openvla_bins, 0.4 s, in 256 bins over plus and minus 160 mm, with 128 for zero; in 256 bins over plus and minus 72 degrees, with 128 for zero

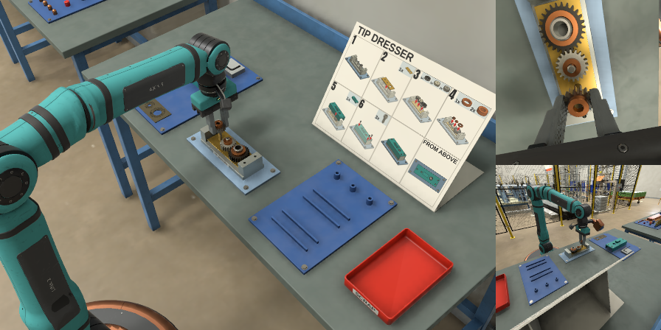R -77 -104 1402, 7 69 72, -79 48 -38, 30. Camera 1018, -7 -69 -72

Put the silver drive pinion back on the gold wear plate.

129 132 132 128 128 128 39
